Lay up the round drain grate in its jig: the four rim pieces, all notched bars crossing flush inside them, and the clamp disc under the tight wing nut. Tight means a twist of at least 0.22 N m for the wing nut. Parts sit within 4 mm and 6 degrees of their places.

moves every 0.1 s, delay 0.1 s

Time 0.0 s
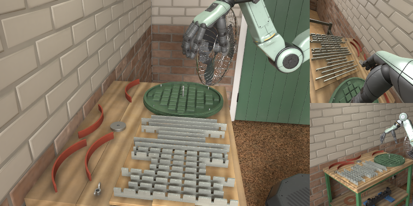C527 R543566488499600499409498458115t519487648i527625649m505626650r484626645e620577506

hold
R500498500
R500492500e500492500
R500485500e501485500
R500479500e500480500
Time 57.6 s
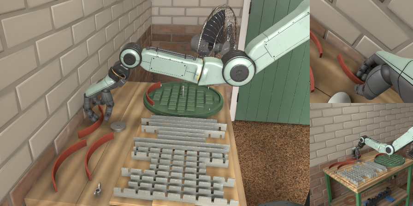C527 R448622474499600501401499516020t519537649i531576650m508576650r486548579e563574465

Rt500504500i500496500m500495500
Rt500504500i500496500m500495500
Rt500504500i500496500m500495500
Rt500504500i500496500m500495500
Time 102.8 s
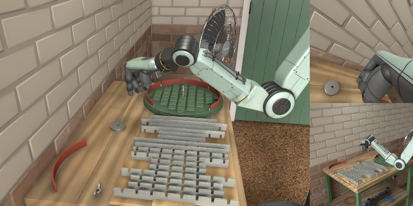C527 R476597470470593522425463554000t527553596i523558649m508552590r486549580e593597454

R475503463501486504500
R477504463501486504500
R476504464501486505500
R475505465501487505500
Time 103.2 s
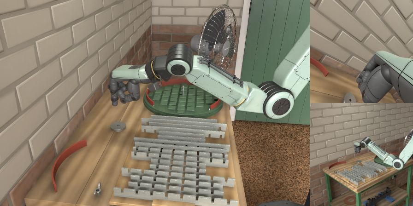C527 R465598454461591517417458536000t527553596i523558649m508552590r486549580e590595450

R474506465501487505500
R474507464500487504500
R473508465500487504500
R472509465500487505500
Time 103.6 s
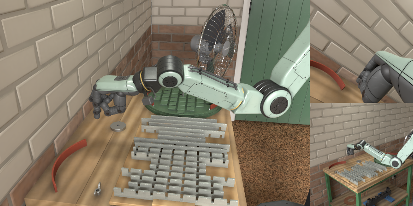C527 R453601437453588511414452519000t527553596i523558649m508552590r486549580e586592447

R470510466500487505500
R468511467499487504500
R470512473499488504500
R475515481499490504500
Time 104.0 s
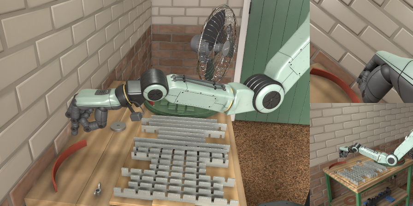C527 R439606422447585502415447502000t527553596i523558649m508552590r486549580e578587444

R480517489499493503500
R485517494499495502500
R489514496499497501500
R492510499499498501500
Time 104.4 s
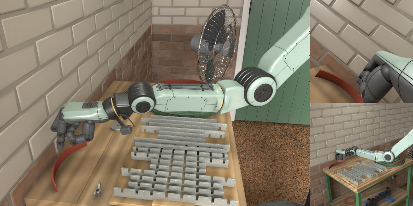C527 R432612416445583496417445494000t527553596i523558649m508552590r486549580e571580443

R496505500
R499502501
hold
hold
hold
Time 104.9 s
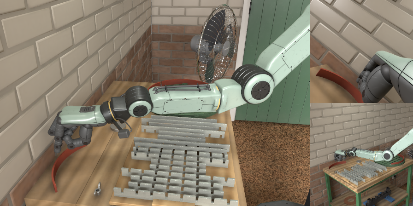C527 R429615416444583495418444493000t527553596i523558649m508552590r486549580e569578443

R499500500
R499500500500502501500
R499500500500503501500
R498501499500504502500
R497501499500506503500
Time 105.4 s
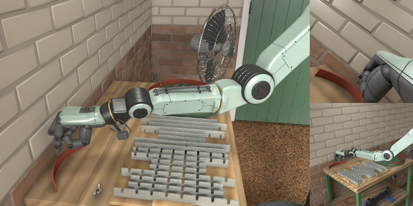C527 R429615416443582496418443496000t527553596i523558649m508552590r486549580e569578443

R497502499500508503500
R497503500501508504500
R498503499501508504500
R498503499500506503500
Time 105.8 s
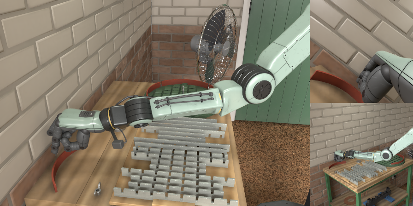C527 R427616416439579503421439504000t527553596i523558649m508552590r486549580e568577440

R498504500500504502500
R499505500501503502500
R499505500
R499505500
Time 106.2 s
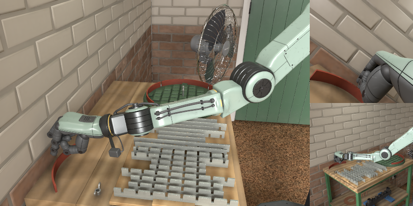C527 R427618416436577507424436509000t527553596i523558649m508552590r486549580e567574437

R500505500
R500506500
R500506500
R500506500
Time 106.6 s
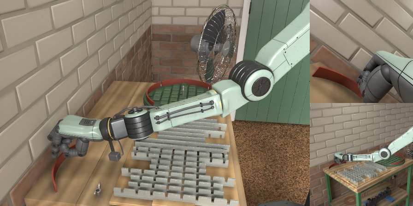C527 R426620416436577508424436509000t527553596i523558649m508552590r486549580e566573437

R500505500
R500503500
R500502500
R500502500
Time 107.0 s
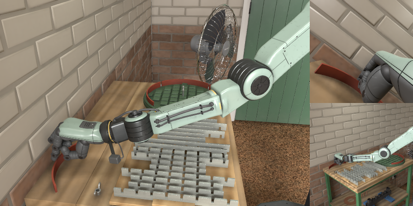C527 R426622416436577508424436509000t527553596i523558649m508552590r486549580e565572436

hold
Ri500499500
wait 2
R501500500
R503500499i500499500
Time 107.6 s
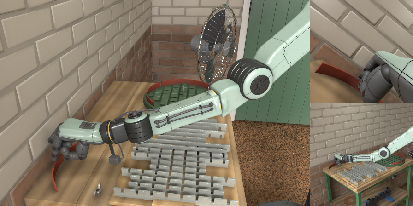C527 R426623416436577508424436509000t527553596i523558649m508552590r486549580e564571436

R505500499499500499500
R507500499
R509500499500501499500
R511500498500501498500
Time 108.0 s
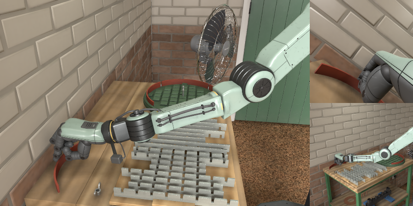C527 R428623416437577507423437509000t527553596i523558649m508552590r486549580e567574437

R511500498499500498500
R511500499499500498500
R511500499500500498500
R510500499500500498500
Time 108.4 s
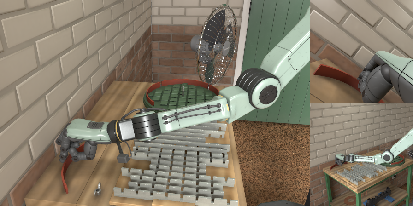C527 R433623415440579507421439511000t527553596i523557649m508552590r486549580e572580437

R510500499500500497500
R510499498500500497500
R510499498500500497500
R510499498500500497500
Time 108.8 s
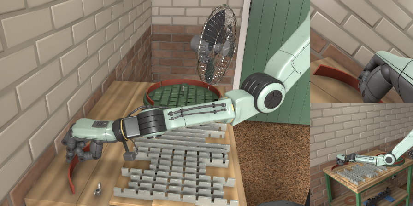C527 R438623414443582507419442511000t527553596i523557649m508552590r486549580e576583438

R510500498500500498500
R509501498499500498500
R507501499499500498500
R505499500500500498500
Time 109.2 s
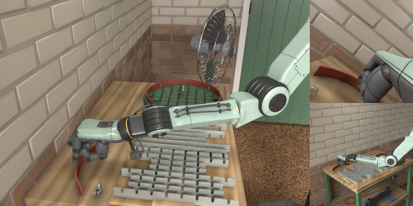C527 R442623413446584506417445511000t527553596i523557649m508552590r486549580e580586438

R504499501
R503500500
hold
hold
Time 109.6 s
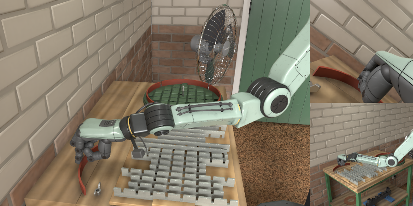C527 R444623413447585506416447511000t527553596i523557649m508552590r486549580e581587438

Ri500501500
hold
R500499501
R500497501i500502501
R500495501
R499491500i500502500
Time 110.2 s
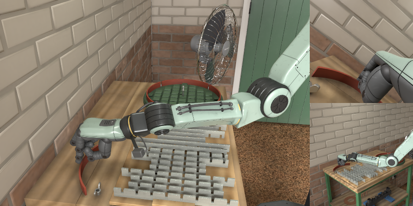C527 R444622413447585506416447511000t527552597i523557649m508552590r486549580e581587439

R498489500500500499500i499500500
R499487500499500495500
R500487499499500490500i500501500
R501489498499499487500
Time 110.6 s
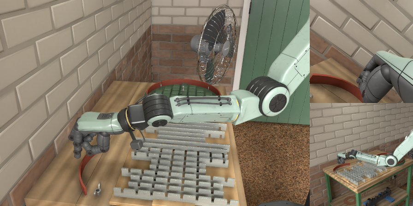C527 R444617413452587505413451511000t527553596i523558649m508552590r486549580e580586438

R501491497499499487500
R501493497499500487500i500499500
R501493497498500486500i500498500
R501494499498500486500i500499500
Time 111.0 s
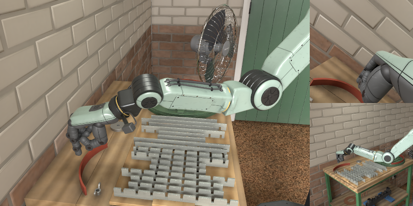C527 R445614412470595503405470512000t527553596i523558649m508552590r486549580e573580437

R500494500499499487500i500501500
R500495500499499488500
R500495500499500489500
R500496500499500491500
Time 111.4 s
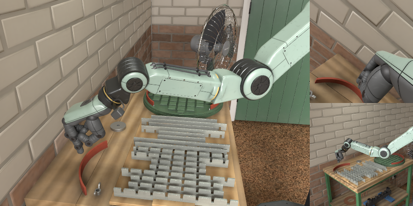C527 R446612412486599501402486511000t527552597i523557649m508552590r486549580e565572436

R500498500499500493500
R500499500499500495500
R500499500500500497500
hold
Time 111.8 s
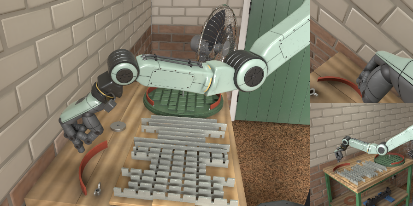C527 R446611412498600500401498511000t527552597i524556648m508552590r486549580e560565436

hold
Ri499503501
Rt500501509i499512504m500500505
Rt498492533i499529506m499502524
Rt495464549i502549503m498527548
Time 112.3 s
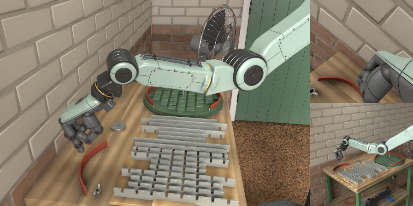C527 R447611412499600500401499511000t527553599i523560650m508552591r486549580e559564436

Rt494443539i507552498m500564551
Rt495447516i506532497m501560531
Ri506518496m502540509
Rt499487498m501518500
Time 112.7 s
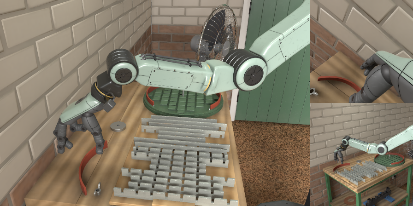C527 R447611412499600500401499511094t521499650i528618651m507608650r486549580e559564436

hold
hold
Rt500501500i500499500m500500499
hold
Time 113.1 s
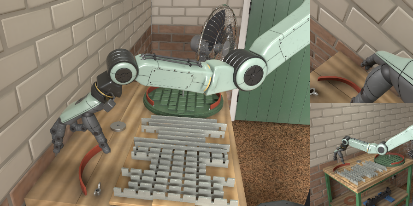C527 R447611412499600500401499511115t520487648i531625649m508625650r486549580e559564436

Rt500504501i500498500m500498500
R500501500i500497500m500497500
Rt500506501i500496500m500497500
R499501500t500506500i500494500m500495500
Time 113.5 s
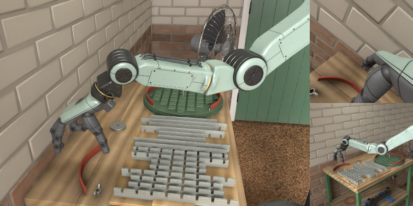C527 R447612412499600500401499511113t519490648i531622650m508623650r486549580e559565436

R499501499499500500500t500505500i500494500m500493500
Rt500504500i500494500
R500502500t500506500i500494500m500494500
R500503500i500494500m500495500
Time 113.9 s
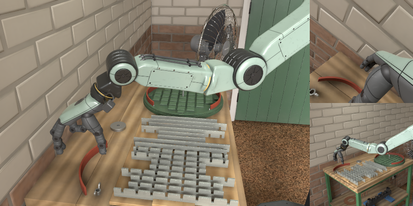C527 R446612411499600499401499511099t520497649i531614650m508616650r486549580e559564436

Rt500507500i500494500m500493500
R499502499t500505500i500494500m500492500
R499503499t500507500i500493500m500490500
R500503500t500508500i500494500m501489500
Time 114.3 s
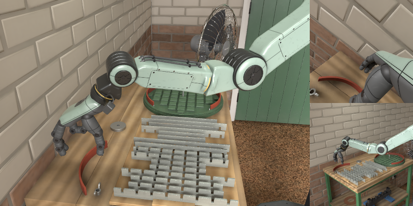C527 R446613411499600499401499511085t520504649i531607650m508609650r486549580e559564436

R501503500t500510500i500493500m501489500
R500504500t500511500i500494500m500495500
R500504500t500511500i500493500m500495500
R500505500t500510500i500492500m500495500
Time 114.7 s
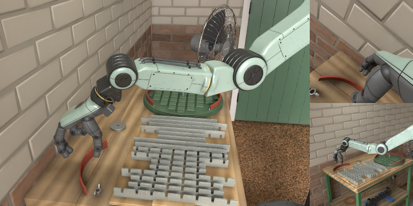C527 R446614411499600499401499511063t520515649i531598650m509595650r486549580e559564436

R500506500t500509500i500491500m500493500
R500507500t500508500i500490500m500492500
R500507500t500502500i500490500m500491500
R500508500t500503500i500496500m500495500
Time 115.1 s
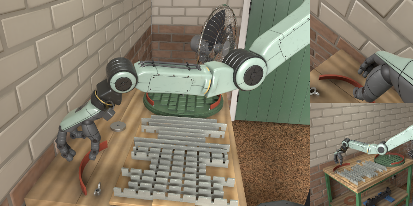C527 R446617411499600499401499511039t520528649i531586650m508587650r486549580e559564436

R499507500t500503500i500496500m500495500
R500506500t500504500m500496500
R500504500t500501500i500500501m500499500
Rt500505499i500498500m500498500r501500499
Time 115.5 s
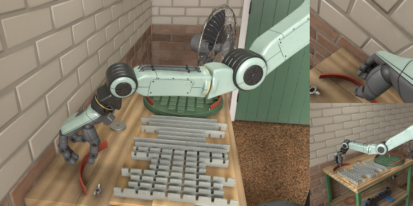C527 R446620411499600499401499511029t520532649i531579650m508580650r486549580e559564436

R500500500t500501500i500499500m500499500r501500500
Rt500502500i500497500
Rt500507499i499495499m500497499r500500498
Rt499500500i500499500m499500500r499500500
